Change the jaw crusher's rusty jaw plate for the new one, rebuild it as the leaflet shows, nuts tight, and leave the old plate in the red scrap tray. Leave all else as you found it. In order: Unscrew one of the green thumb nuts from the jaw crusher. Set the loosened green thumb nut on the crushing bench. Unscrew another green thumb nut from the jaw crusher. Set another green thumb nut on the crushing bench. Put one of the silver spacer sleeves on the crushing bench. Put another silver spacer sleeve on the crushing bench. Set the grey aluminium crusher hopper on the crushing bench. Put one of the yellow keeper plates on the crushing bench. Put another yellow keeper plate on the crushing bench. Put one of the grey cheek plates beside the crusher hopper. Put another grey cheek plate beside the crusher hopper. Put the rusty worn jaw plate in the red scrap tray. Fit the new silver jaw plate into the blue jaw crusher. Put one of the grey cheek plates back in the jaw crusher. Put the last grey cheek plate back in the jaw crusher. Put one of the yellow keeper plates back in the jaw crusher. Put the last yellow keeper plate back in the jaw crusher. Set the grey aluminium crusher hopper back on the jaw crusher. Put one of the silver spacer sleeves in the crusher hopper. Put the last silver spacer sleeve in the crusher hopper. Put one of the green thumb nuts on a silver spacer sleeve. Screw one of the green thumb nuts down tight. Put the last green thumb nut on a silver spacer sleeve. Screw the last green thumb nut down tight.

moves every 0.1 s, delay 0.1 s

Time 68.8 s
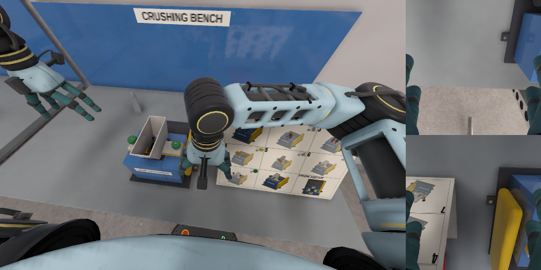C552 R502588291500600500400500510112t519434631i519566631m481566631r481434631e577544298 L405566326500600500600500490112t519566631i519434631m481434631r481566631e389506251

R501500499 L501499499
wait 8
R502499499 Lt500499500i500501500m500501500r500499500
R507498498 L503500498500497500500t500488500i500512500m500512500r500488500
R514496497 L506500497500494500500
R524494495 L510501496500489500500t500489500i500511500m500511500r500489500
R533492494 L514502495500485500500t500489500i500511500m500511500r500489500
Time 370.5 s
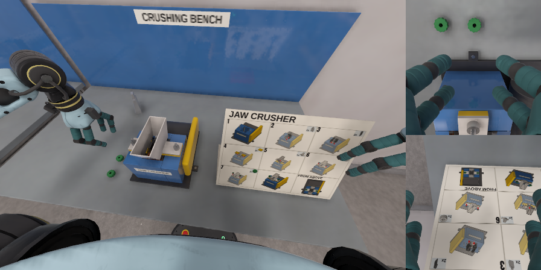C552 R597567282500600500400500510112t519434631i519566631m481566631r481434631e627545220 L418586320500600501514500599042t519529631i519471631m481472631r481529631e375544259

L545486494
L549497493
L541509493
L529519494
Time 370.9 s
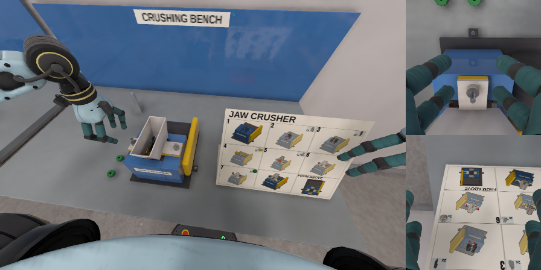C552 R597567282500600500400500510112t519434631i519566631m481566631r481434631e626545220 L433583319499600500514500599042t519529631i519471631m481472631r481529631e378533266

L516521496
L507519498
hold
hold
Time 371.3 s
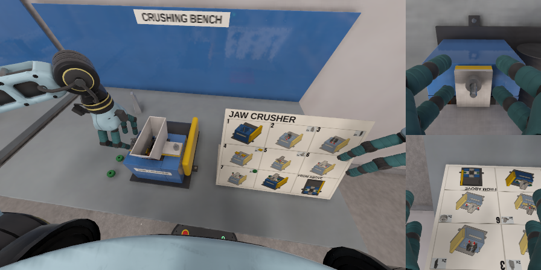C552 R597567282500600500400500510112t519434631i519566631m481566631r481434631e627545220 L437589318499600500514500599042t519529631i519471631m481472631r481529631e380532268

L500502499
hold
hold
hold
hold
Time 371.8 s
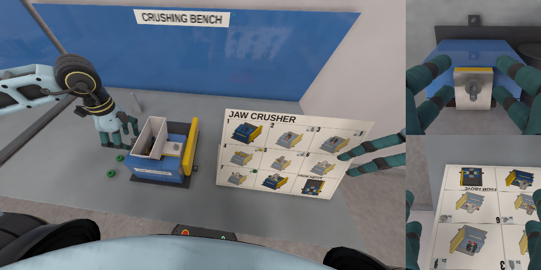C552 R597567282500600500400500510112t519434631i519566631m481566631r481434631e627545220 L437590318500600500514500599042t519529631i519471631m481472631r481529631e380532268

Lt500496500i500504500m500505500r500495500
L500500500
L500501500t500496500i500504500m500505500
L500502499i500501500m500501500r500499500
L499503499t500492498i500513497m500513496r500487497
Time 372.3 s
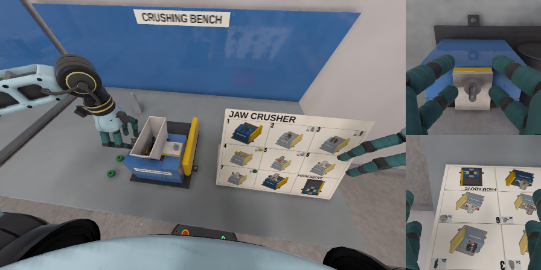C552 R597567282500600500400500510112t519434631i519566631m481566631r481434631e627545220 L437590318500600500514500599034t519525631i519475631m481476631r481525631e380532268

Lt500498500i500503500m500501500r500498500
L499502499t500491498i500515496m500516495r500485496
L499503499t500502501i500497501m500495501r500504501
L499503499t500502501
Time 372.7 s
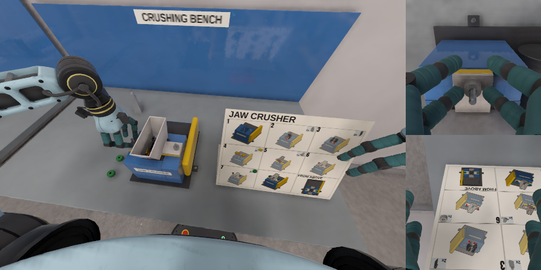C552 R597567282500600500400500510112t519434631i519566631m481566631r481434631e627545220 L437591318500600500514500599018t519518630i519485629m481485629r481515629e380533268

L499504499i500493502m500491502r500508502
L499504498
L499503498m500498501r500502501
L500500499
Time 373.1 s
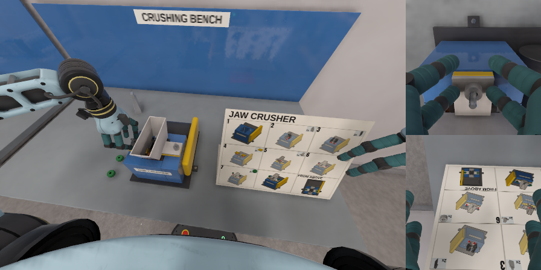C552 R597567282500600500400500510112t519434631i519566631m481566631r481434631e626545220 L437592318500600500514500599028t519522631i519478631m481477631r481522631e379533268

L500499499
Lm500501500
hold
hold
L499500499
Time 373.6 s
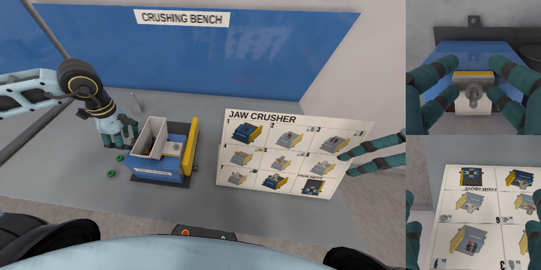C552 R597567282500600500400500510112t519434631i519566631m481566631r481434631e627545220 L437592318500600500514500599028t519522631i519478631m481477631r481523631e379533268

Lt500496500i500504500m500505500r500495500
hold
L500499498t500495500i500504500m500501500r500499499
Lt500496500i500504500r500499499
Lt500496500i500504500m500500499
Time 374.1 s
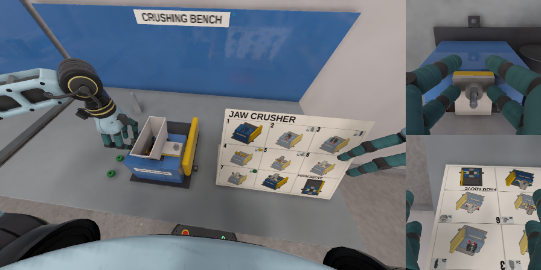C552 R597567282500600500400500510112t519434631i519566631m481566631r481434631e626545220 L437592318500600500514500599020t519518631i519482631m481478632r481523632e379533268

Lt500496500i500504500
Lt500499499i500502499m500505499r500495499
Lt500496498i500507497m500511497r500490497
Lt500499500i500501500m500503500r500497500
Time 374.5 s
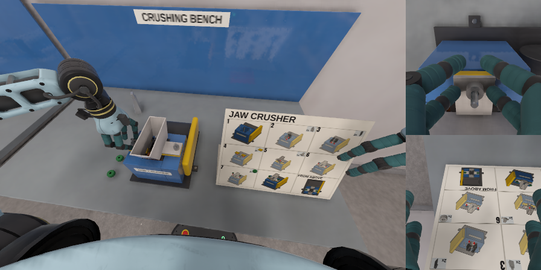C552 R597567282500600500400500510112t519434631i519566631m481566631r481434631e627545220 L437592318500600500514500599012t519514630i519486630m481480631r481520631e379533268

Li500500501m500503501r500497501
Lt500501501i500499501m500501500r500499500
Lt500498499i500505498m500506498r500493498
Lt500494498i500510496m500511496r500489496
